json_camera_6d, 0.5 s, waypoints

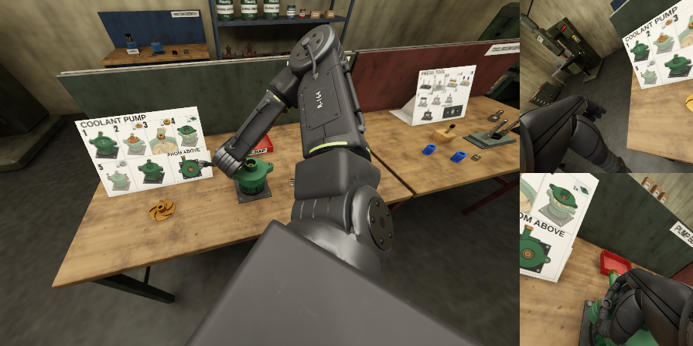R -106 -5 651, -16 59 79, 15 -77 62, 5, tips 15 26 90, 15 51 92, 6 37 60, -8 34 54, -18 33 49. L -476 107 297, 0 68 74, 83 42 -38, 81, tips 13 10 103, 18 -89 104, 3 -90 105, -11 -90 102, -24 -88 86. Base. Head -56 48. Camera 598, 0 -67 -74
{"right": {"position": [-0.106, -0.005, 0.651], "rotation": [-0.976, -0.215, -0.038, 0.147, -0.775, 0.615], "gripper": 0.005, "thumb": [0.015, 0.026, 0.090], "index": [0.015, 0.051, 0.092], "middle": [0.006, 0.037, 0.060], "ring": [-0.008, 0.034, 0.054], "little": [-0.018, 0.033, 0.049]}, "left": {"position": [-0.476, 0.107, 0.297], "rotation": [0.565, -0.608, 0.557, 0.825, 0.417, -0.381], "gripper": 0.081, "thumb": [0.013, 0.010, 0.103], "index": [0.018, -0.089, 0.104], "middle": [0.003, -0.090, 0.105], "ring": [-0.011, -0.090, 0.102], "little": [-0.024, -0.088, 0.086]}, "base": [0.000, 0.000, 0.000], "head": [-0.970, 0.830]}

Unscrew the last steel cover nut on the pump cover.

{"right": {"position": [-0.107, -0.006, 0.651], "rotation": [-0.891, 0.254, -0.376, -0.435, -0.713, 0.550], "gripper": 0.000, "thumb": [0.016, 0.035, 0.087], "index": [0.017, 0.040, 0.087], "middle": [0.006, 0.037, 0.056], "ring": [-0.008, 0.034, 0.050], "little": [-0.017, 0.033, 0.046]}, "left": {"position": [-0.476, 0.107, 0.296], "rotation": [0.565, -0.609, 0.557, 0.825, 0.417, -0.381], "gripper": 0.081, "thumb": [0.013, 0.010, 0.103], "index": [0.018, -0.089, 0.104], "middle": [0.003, -0.090, 0.105], "ring": [-0.011, -0.090, 0.102], "little": [-0.024, -0.088, 0.086]}, "base": [0.000, 0.000, 0.000], "head": [-0.969, 0.830]}
